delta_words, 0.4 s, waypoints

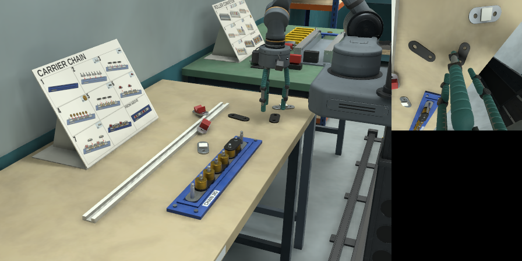R 254 563 1570, -1 100 0, 70 1 71, 66. Base. Camera 1471, 0 39 92, 100 0 0

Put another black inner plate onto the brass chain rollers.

R right 11 down 22 away 22 tipaway 1 ccw 1 B500500500
